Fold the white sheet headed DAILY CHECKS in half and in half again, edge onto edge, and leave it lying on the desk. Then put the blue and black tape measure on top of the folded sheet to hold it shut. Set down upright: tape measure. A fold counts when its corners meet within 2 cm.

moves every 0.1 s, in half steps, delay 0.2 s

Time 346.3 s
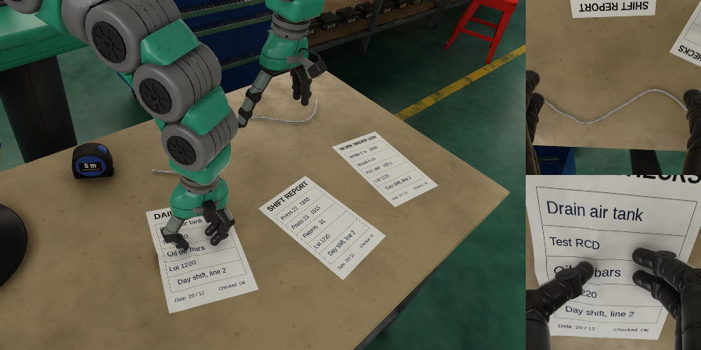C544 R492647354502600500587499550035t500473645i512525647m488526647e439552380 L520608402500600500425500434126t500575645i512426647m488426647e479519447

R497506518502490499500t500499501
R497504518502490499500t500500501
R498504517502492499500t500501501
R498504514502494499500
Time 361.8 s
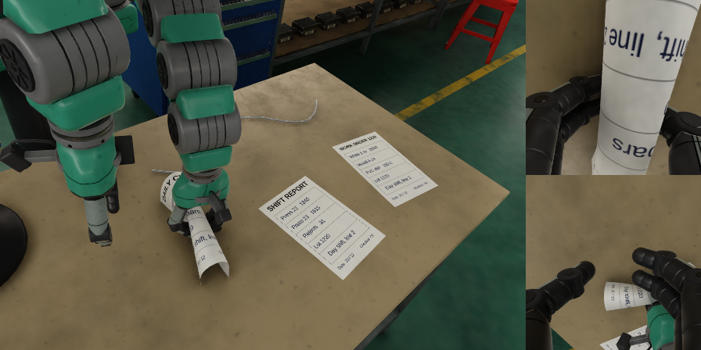C544 R463608330500600500472500596033t500474646i512525647m488525647e414528367 L492647358500600500414500450005t500513643i512491645m488490645e465560413

Lt500494498i500506498m500506499
hold
Li500506498m500505498
Lt500493497i500507498m500506498
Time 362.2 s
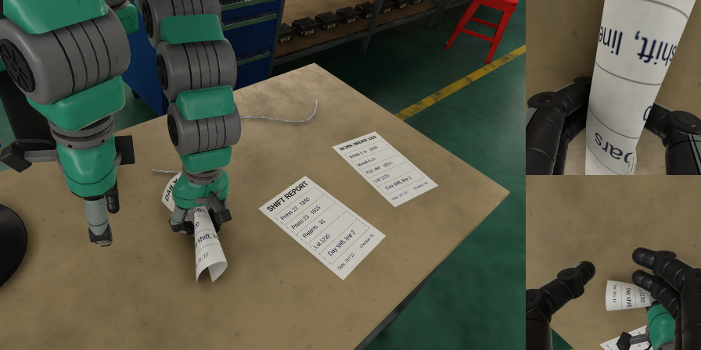C544 R463608330500600500472500596033t500474646i512525647m488525647e414528367 L492648358501600500414501450000t500507642i512495644m488495644e465560413

Lt500492497
hold
Li500508497m500507497
Lt500491496
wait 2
Rt500496500i500503500m500503500 L501498502498500504500
Rt500491500i500509500m500509500 L502494503496500508500
Rt500486500i500514500m500514500 L504490502495500509500
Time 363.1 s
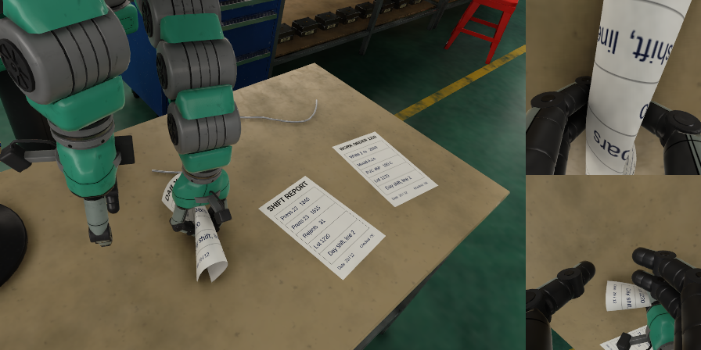C544 R463608330500600500472500596033t500474646i512525647m488525647e414528367 L492647358501600500414501450000t500507643i512496645m488496645e465560413

Rt500483500i500517500m500517500 L504488502493500511500
Rt500482500i500518500m500518500 L503488500493498513500
Rt500482500i500518500m500519500 L503488500491500515500
Rt500481499i500518499m500519499 L503490500490500516500
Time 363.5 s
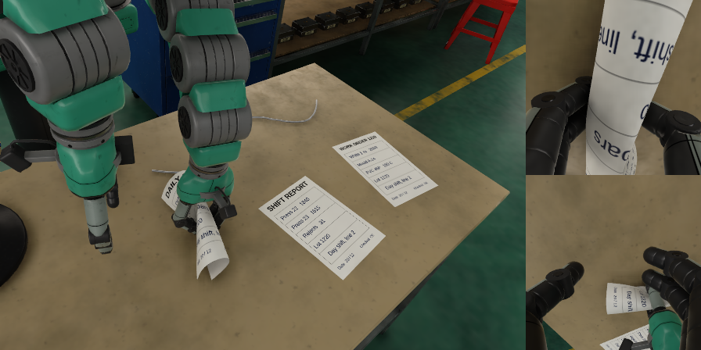C544 R463608330500600500472500596054t500464646i512535647m488535647e414528367 L492646359495600497414494450000t500507643i512496645m488496645e469558416

Rt500481499i500518499m500519499 L504494502491500517500
Rt500484500i500517500m500515500 L505498503489500519500
R501500502i500511500m500511500 L507500502489500519500
R507502505500498500500 L505500503488500520500
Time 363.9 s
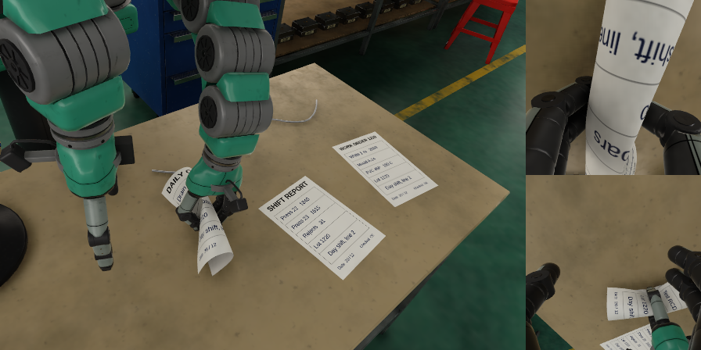C544 R463608330500600500472500596105t500438646i512560647m488561647e414528367 L492643359483598490416480450000t500507643i512496645m488496645e475558419

R510502510502496499500t500498500 L505500503488500520500
R513504513500496497500 L507500505488500520500
R515506516500496497500 L504500502488500520500
R518506519502494496500 L504500505487500523500
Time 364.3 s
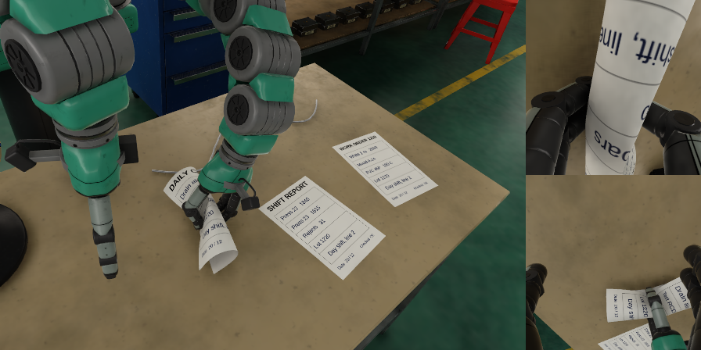C544 R464609330500600500471500596126t500428646i512571647m488572647e414528367 L493643359471594483419466452000t500507643i512496645m488496645e483561424

R518506519502494496500 L505500506487500523500
R519508523502494496500 L505502503487500523500
R520510525503494495500 L505504503487500523500
R522512524503492495500 L507504505488500520500
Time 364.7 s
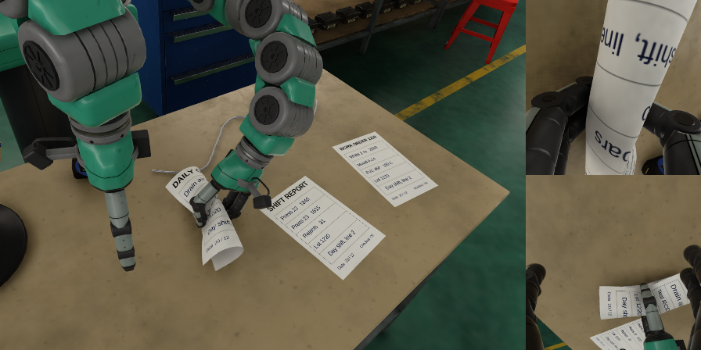C544 R467610334503600501467500594126t500427646i512571647m488572647e416528370 L494643360457587475425450456000t500507643i512496645m488496645e490567428

R522512524502492496500 L505500503488500520500
R520514525502492496500 L504502502488500520500
R520514525503494495500 L505504503488500520500
R519514523503494495500 L505502503489500519500
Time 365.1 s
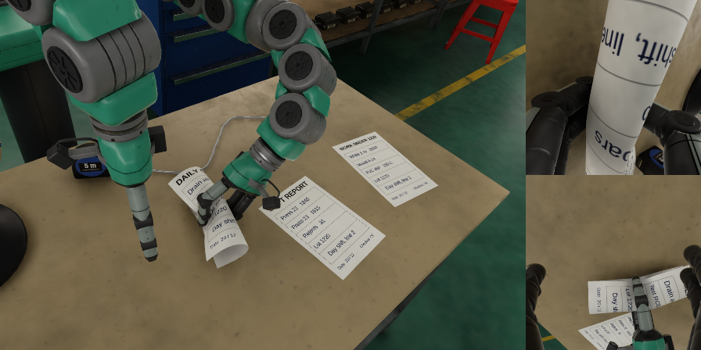C544 R473612340506600503462499592126t500427646i512571647m488572647e417529372 L495643360443575466435434462000t500507643i512496645m488496645e497577433

R520516522501494494500 L502506506493500513500e528560526
R520520522501494494500 L498504507496500508500m500508497e515520516
R517522522502494496500 L497500502497500505500
R516524523502494496500 L500502503
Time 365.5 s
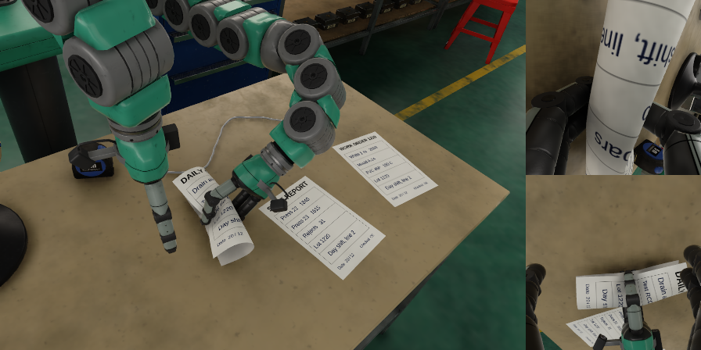C544 R477616345510599505457499590126t500427646i512571647m488572647e419530374 L496643361435565462443424467000t500507643i512496645m488496645e504591438

R516524520502494496500 L500502503500500503500i500509496e502524503
R515524519502496496500 Le502530503
R514522517502496496500
R511520514500496497500 L500500500498500501500
